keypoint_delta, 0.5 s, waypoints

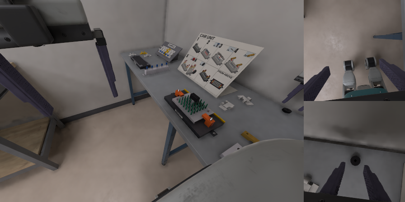R 684 342 346, 19 98 9, 43 0 -90, 48. L -159 156 175, 0 100 0, 90 0 44, 128. Base. Head -26 43. Camera 405, 0 68 73, 100 0 0

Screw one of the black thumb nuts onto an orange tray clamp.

R520533508503501495499501503 L500500500 E501500
